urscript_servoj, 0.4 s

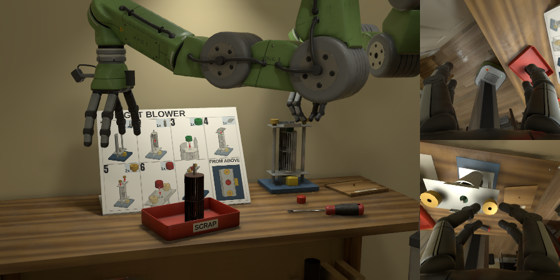R joints 30 27 61 13 125 140 -152, 524 -462 1080, -14 6 -99, -39 -92 0, 31, tips 19 -24 146, 18 24 147, -18 24 146, -18 -23 147. L joints 11 -8 90 32 117 152 -138, 516 279 1116, 0 0 -100, 45 -89 0, 126, tips 18 74 147, 18 -74 147, -18 -74 147, -18 74 147. Torso joints 844. Base. Camera -372 916 1298, 68 -71 -18, -72 -69 0
servoj([0.5306, 0.4633, 1.0720, 0.2207, 2.1772, 2.4491, -2.6551]) # right
rq_move(192) # right
set_thumb([0.019, -0.024, 0.146]) # right
set_index([0.018, 0.024, 0.147]) # right
set_middle([-0.018, 0.024, 0.146]) # right
set_ring([-0.018, -0.023, 0.147]) # right
servoj([0.1900, -0.1412, 1.5688, 0.5670, 2.0390, 2.6497, -2.4024]) # left
rq_move(0) # left
set_thumb([0.018, 0.074, 0.147]) # left
set_index([0.018, -0.074, 0.147]) # left
set_middle([-0.018, -0.074, 0.147]) # left
set_ring([-0.018, 0.074, 0.147]) # left
set_torso([0.844])
set_base([0.000, 0.000, 0.0000])

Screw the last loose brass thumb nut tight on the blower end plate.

servoj([0.5402, 0.4593, 1.0234, 0.3045, 2.1797, 2.5071, -2.3867]) # right
rq_move(241) # right
set_thumb([0.019, -0.008, 0.142]) # right
set_index([0.018, 0.001, 0.139]) # right
set_middle([-0.018, 0.002, 0.139]) # right
set_ring([-0.018, -0.001, 0.139]) # right
set_base([0.000, 0.000, 0.0001])
